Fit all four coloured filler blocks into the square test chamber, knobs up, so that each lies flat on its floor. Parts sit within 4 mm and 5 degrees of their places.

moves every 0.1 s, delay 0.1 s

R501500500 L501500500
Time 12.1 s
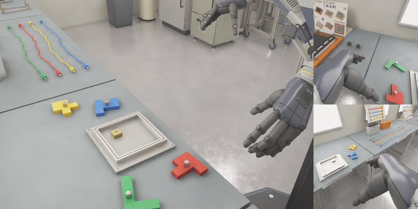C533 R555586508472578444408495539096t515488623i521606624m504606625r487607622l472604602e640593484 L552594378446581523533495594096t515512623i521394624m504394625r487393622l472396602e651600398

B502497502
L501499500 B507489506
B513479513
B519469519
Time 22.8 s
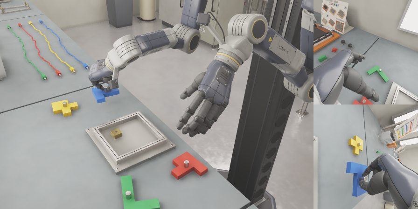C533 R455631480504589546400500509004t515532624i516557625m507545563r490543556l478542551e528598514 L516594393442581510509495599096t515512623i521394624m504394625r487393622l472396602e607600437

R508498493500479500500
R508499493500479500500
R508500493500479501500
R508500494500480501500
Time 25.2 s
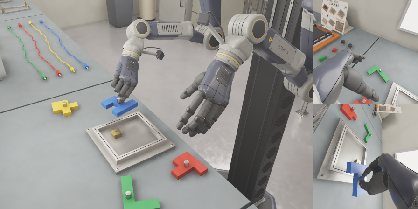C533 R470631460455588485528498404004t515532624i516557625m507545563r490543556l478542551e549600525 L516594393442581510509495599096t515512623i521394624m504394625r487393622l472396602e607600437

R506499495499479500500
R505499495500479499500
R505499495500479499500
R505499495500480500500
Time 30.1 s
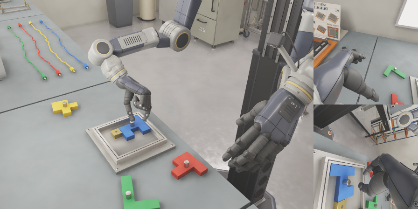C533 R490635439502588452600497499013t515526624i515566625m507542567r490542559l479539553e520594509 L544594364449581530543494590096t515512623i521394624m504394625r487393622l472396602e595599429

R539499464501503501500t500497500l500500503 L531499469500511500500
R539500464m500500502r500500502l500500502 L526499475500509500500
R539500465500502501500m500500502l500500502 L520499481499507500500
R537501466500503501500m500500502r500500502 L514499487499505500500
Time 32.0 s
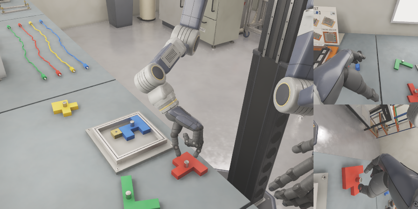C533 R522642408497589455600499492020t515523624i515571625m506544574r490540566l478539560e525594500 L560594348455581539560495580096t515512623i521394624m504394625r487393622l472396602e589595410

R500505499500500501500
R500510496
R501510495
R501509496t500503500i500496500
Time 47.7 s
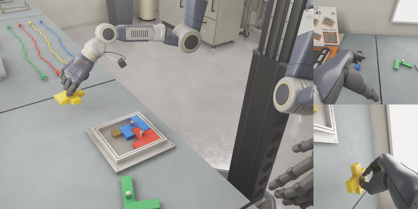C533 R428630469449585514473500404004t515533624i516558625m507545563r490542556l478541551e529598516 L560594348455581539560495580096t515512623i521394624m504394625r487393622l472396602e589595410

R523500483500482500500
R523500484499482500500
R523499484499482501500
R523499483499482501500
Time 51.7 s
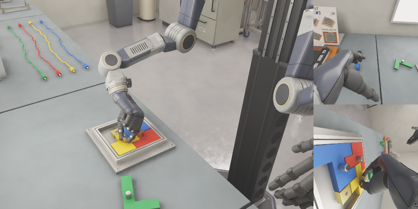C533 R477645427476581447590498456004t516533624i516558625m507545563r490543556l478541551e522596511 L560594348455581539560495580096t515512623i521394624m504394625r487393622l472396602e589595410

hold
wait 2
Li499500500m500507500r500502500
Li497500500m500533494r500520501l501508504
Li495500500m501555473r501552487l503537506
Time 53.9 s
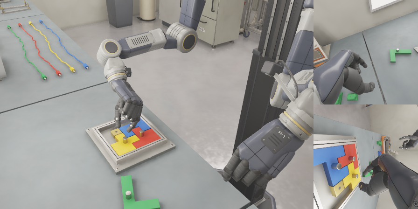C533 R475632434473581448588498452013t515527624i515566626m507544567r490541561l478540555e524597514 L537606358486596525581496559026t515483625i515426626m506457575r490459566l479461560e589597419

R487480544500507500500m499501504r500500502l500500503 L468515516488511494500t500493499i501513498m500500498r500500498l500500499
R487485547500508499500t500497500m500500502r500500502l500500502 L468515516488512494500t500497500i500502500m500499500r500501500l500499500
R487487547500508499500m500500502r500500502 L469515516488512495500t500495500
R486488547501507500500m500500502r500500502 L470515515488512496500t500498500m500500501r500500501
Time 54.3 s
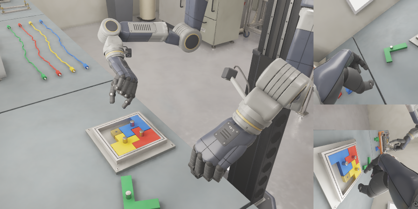C533 R468624454468581451582497442020t515523624i515571626m506544571r490541564l478539558e529598519 L523613364499600509590497544020t515479624i516431625m506456574r490460566l479461560e589598422

R486488548501508500500m500500502l501500501 L470515515488512496500
R486488548500508500500 L469515516487511496500l500501500
R486488547500507500500r500499501 L469515516487511497500
R486488547500508500500m500500501 L470516516487512498500
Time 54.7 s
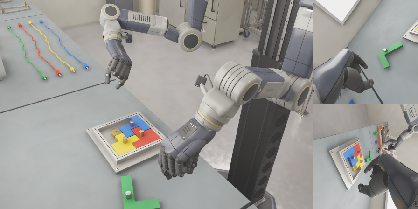C533 R462619476462581455574498433020t515523624i515571626m506544573r490541565l479539559e530599521 L509620370505599489596498527019t515477624i515429626m506457574r490460566l478461560e588598423

R486488547500508500500r500499501 L471516515487512498500
R486487547501508500500 L471516515487512499500
R486487547501508500500 L471515515487512500500
R487488547500508500500 L472516515486512500500
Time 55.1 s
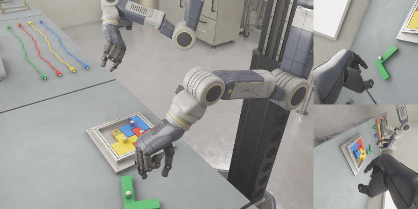C533 R455614497457581461565498424020t515523624i515571626m506544574r490540566l479539559e526598523 L495628375504595469600499509019t515477624i515429626m506457574r490460566l478461560e587598424

R487488545500507500500e485495517 L473518515487511501500
R489489540500506500500e488495525 L476521513489510501500
R491491535501506500500e491495524 L481522510491508501500
R493493526501505500500e494495519 L489521506494505502500
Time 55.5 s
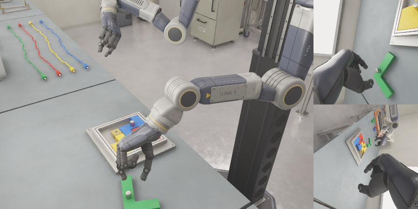C533 R449609515453581465557498418020t515523624i515571626m506544574r490540566l479539559e520595532 L484637380498588452600499494019t515477624i515429626m506457574r490460566l478461560e584597424

R496494517500503500500e495496513 L495517503497503502500
R499496509500502500500e497498507 L500510500
hold
hold
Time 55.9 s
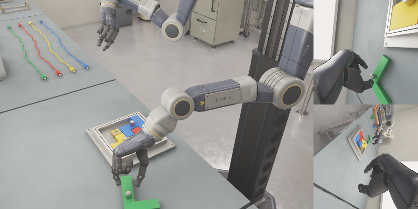C533 R448608521452581467554498416020t515523624i515571626m506544574r490540566l479539559e519595536 L482642381495586450600500491019t515477624i515429626m506457574r490460566l478461560e585597424

R501499499
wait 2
L502500499
R502499498
hold
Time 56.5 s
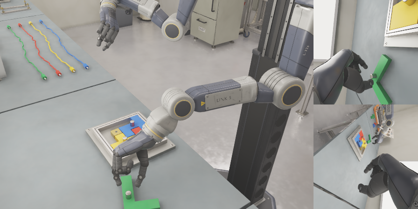C533 R448608520452581467554498416020t515523624i515571626m506544574r490540566l479539559e519595535 L482642381495586450600500491019t515477624i515429626m506457574r490460566l478461560e585597424

L502499499
hold
hold
L501505497501500499500
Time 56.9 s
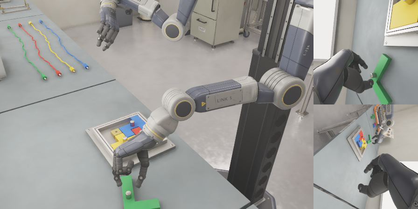C533 R448608520452581467554498416020t515523624i515571626m506544574r490540566l479539559e519595535 L482642381495586450600500491019t515477624i515429626m506457574r490460566l478461560e585597424

L500510494
R501499500 L500510493
L500509494t500497500i500503500
L501507495t500496499i500505499m500500499r500500499
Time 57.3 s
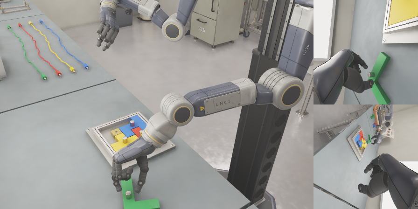C533 R448608520452581467554498416020t515523624i515571626m506544574r490540566l479539559e519595535 L482646378496587451600499491019t515477624i515429626m506457574r490460566l478461560e583597423

L501505497t500497500i500502500m500499500r499500500
Lt500497499i500504499m500499500
Lt499500500i499499500m500500501r500500501
Lt500498500i500504499m500501500r500500499l501500499
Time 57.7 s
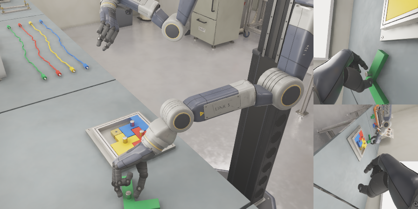C533 R448608520452581467554498416020t515523624i515571626m506544574r490540566l479539559e519595535 L482648377496587451600499491013t515473624i515433625m506456574r490460566l478461560e583597423

Lt500500501i500501501r501500500l501500500
Lt500497501i500503501
Lt500497500i500503500
Lt500495500i500506500m500499500
Lt500495500i501506500
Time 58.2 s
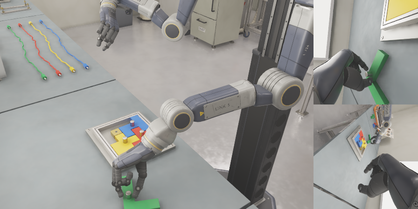C533 R448608520452581467554498416020t515523624i515571626m506544574r490540566l479539559e519595535 L482648377496587451600499491008t515470624i515437626m506457574r491460566l479461560e583597423

Li501505500
Lt500501500i501506500
Lt500497499i500505499
Lt501492498i501508497m500500498r499500498l500499498
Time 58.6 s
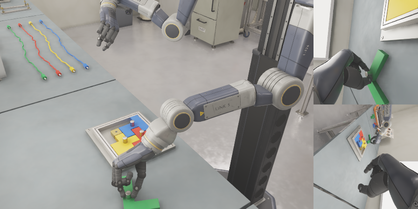C533 R448608520452581467554498416020t515523624i515571626m506544574r490540566l479539559e519595535 L482647377496587451600499491005t515469625i516442626m506456574r491460566l479461560e583597423

Lt501486496i501511495m500500497r499500497l500500497
Li502510496m500500497l501500497
Lt501487496i502511496m500500497r500500497l501500497
L501494500m500500497r500500497
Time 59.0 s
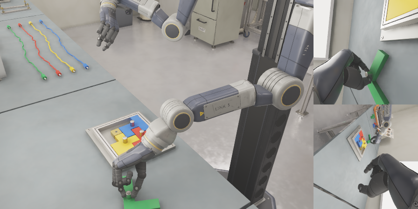C533 R448608520452581467554498416020t515523624i515571626m506544574r490540566l479539559e519595535 L482648377496587451600499491003t515467624i516442625m506456571r490460563l479461557e583597423

L501489500m500500497l500500498
L501482499m500500497r500500497l500500498
L501477500
L501478500500499500500m500500497r500499497l500499498
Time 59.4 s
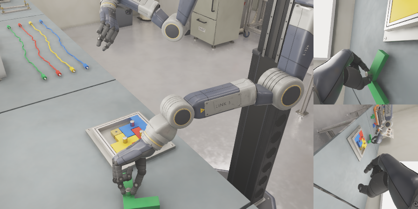C533 R448608520452581467554498416020t515523624i515571626m506544574r490540566l479539559e519595535 L482642377496587451600500491003t515467624i516442625m506456567r490460560l479461554e583597423

L501483500
L501490499
Lm500499497r500499498l500499499
L502499500
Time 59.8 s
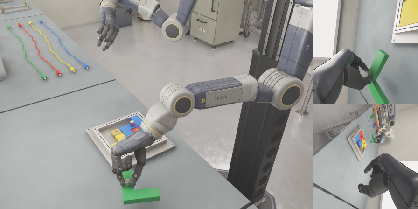C533 R448608520452581467554498416020t515523624i515571626m506544574r490540566l479539559e519595535 L482636377496587451600499492003t515467624i516442625m507456565r490459558l478460552e583596422

hold
L501498501500501500500r500498499l500499499
L500490506500503500500
L498483514500507500500
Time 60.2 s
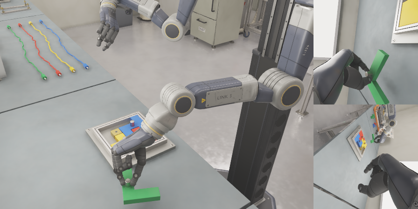C533 R448608520452581467554498416020t515523624i515571626m506544574r490540566l479539559e519595535 L482636378496587451600499491004t516467624i516442625m507455562r490458556l478458551e583597422

L496486524500512500500
L494492532500515500500
L493496537500517500500
L493498537500518500500
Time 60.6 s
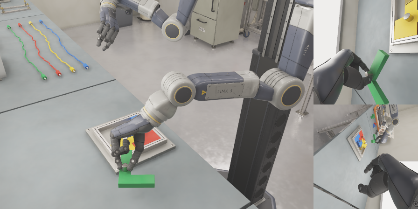C533 R448608520452581467554498416020t515523624i515571626m506544574r490540566l479539559e519595535 L479631389487587452596499472004t516467624i516442625m507455562r490457556l478458551e584597423

L493499537500519500500
L492499537500519500500
L492499537500518500500
L493500537500518500500
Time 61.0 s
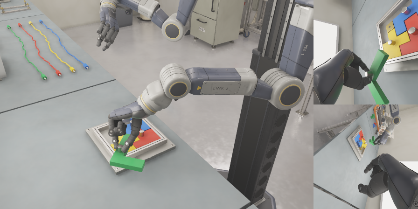C533 R448608520452581467554498416020t515523624i515571626m506544574r490540566l479539559e519595535 L474630406474587457584499446004t515467624i516442625m507455562r490457556l478458551e583597423

L493499536500518500500
L493499536500518500500
L493499536500518500500
L492499536500518500500
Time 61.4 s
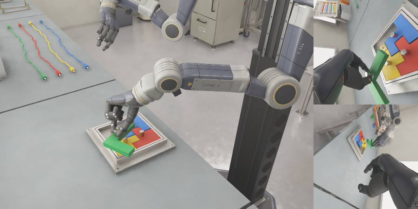C533 R448608520452581467554498416020t515523624i515571626m506544574r490540566l479539559e519595535 L470631423463586466566498424004t516467624i516442625m507455562r490457556l478458551e579595422

L492499536500518500500
L493501535501518500500
L494506531501516500500
L495512525500513500500
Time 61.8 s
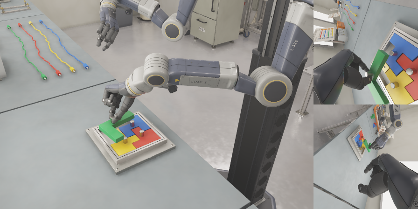C533 R448608520452581467554498416020t515523624i515571626m506544574r490540566l479539559e519595535 L466632440456587477542498409004t516467624i516442625m507455562r490457556l478458551e572592421

L497515516500508500500
L500515508500504501500
L501511502
L502505500
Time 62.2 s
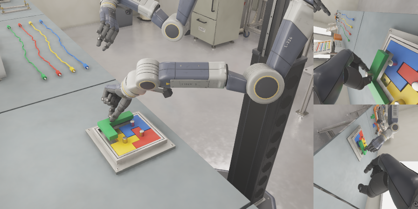C533 R448608520452581467554498416020t515523624i515571626m506544574r490540566l479539559e519595535 L464638446453586482532498405004t516467624i516442625m507455562r490457556l478458551e570592421

L502500500
hold
hold
L501500500
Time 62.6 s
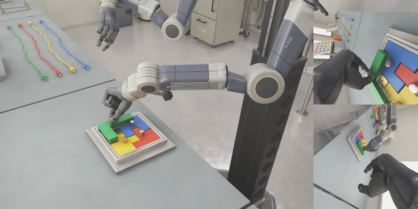C533 R448608520452581467554498416020t515523624i515571626m506544574r490540566l479539559e519595535 L464639446453586482532498405004t516467624i516442625m507455562r490457556l478458551e570592421

hold
L501500500
L501501500
L502502500
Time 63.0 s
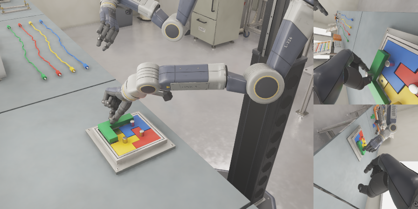C533 R448608520452581467554498416020t515523624i515571626m506544574r490540566l479539559e519595535 L464640446453586482532498405004t516467624i516442625m507455562r490457556l478458551e570591421

L502503500
L502504499
L501504499
L501505500
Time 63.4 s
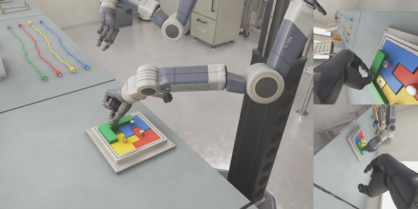C533 R448608520452581467554498416020t515523624i515571626m506544574r490540566l479539559e519595535 L464642446453586482533498405004t516467624i516442625m507455562r490457556l478458551e570592421

L501505500
L502505500
L502503500
hold
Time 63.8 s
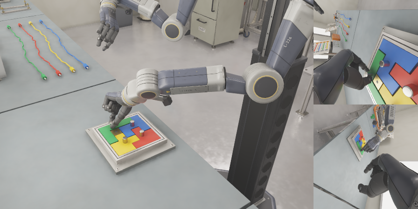C533 R448608520452581467554498416020t515523624i515571626m506544574r490540566l479539559e519595535 L464644446453586482533498405004t516467624i516442625m507455562r490457556l478458551e570592422

hold
L501500499t501491497i501508497
Lt500497499i500503499
Lt500501500i500499500
Lt500502500i500498500
Lt500503500i500497500
Lt500504500i499496500
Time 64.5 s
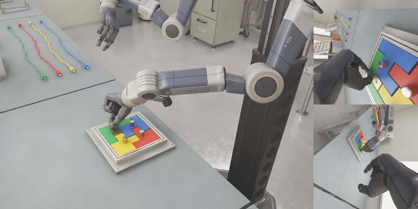C533 R448608520452581467554498416020t515523624i515571626m506544574r490540566l479539559e519595535 L464645446453586482532498405007t515469624i516440625m507455562r490457556l478458551e570591422

L502499500t500504500i499494500m500501505r500502504l501502504
Lt500502500m500500505r500501504l500501503
Lm500501507r500502507l501502506
Lm500500504l500501503
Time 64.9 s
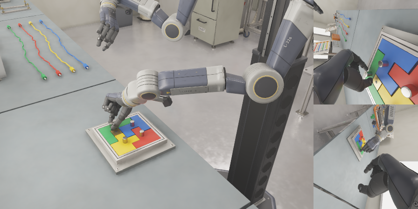C533 R448608520452581467554498416020t515523624i515571626m506544574r490540566l479539559e519595535 L464645446453586482532498405013t515473624i515434625m507455567r490458559l478460554e570592422

L501497500m499499503r500500504l500500503
L503488499m500500502r500500502l500500502
L506477497500498500500m500500502r500500502
L514469494500495500500m500500502
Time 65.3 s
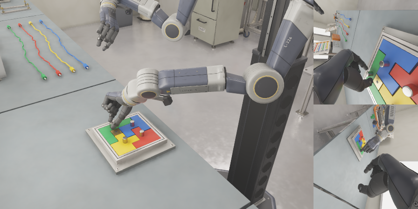C533 R448608520452581467554498416020t515523624i515571626m506544574r490540566l479539559e519595535 L464641446453586482533498406013t515473624i515433626m506456571r490459564l478460558e571592421

L522464490500492500500t500504500i500496500m500500502r500500501l501500501
L529465486500489500500t500513500i500488500
L534469484500486500500t500520500i500480500
L536472483500485499500t500525500i500475500m500501501
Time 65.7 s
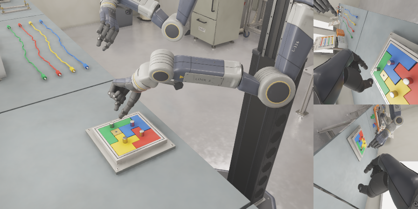C533 R448608520452581467554498416020t515523624i515571626m506544574r490540566l479539559e519595535 L475626441456586476546498411025t515480624i515426626m507456573r490459565l479461559e583597424

L536475483500485499500t500526499i500474498
L532478484500487500500t500519499i500481498
L527481486500489500500t500512498
L522486489500491499500
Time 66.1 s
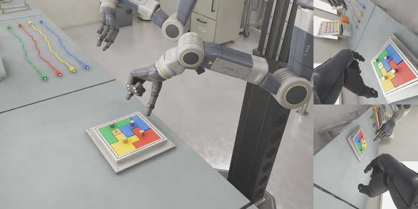C533 R448608520452581467554498416020t515523624i515571626m506544574r490540566l479539559e519595535 L489616433461586467563499422069t515510624i515396624m507457574r490459566l479461559e595599429

L516490493499494499500
L509495496499497500500
L503498498500499500500
hold
